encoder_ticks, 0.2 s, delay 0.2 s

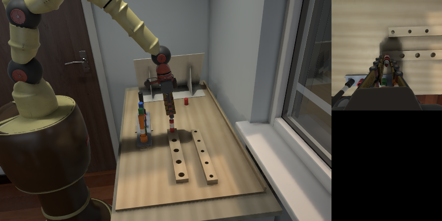R joints 1 17 36 89 1 32 -2, 616 -11 139, 9 0 -100, 0 -100 0, 20. Torso joints 274. Base. Camera 526 -1025 732, 6 87 -49, 99 -10 -7
2063,2241,2459,3062,2058,2414,2023,20,274,0,0,2048

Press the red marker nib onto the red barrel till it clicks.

2064,2244,2461,3062,2058,2410,2023,10,274,0,0,2048
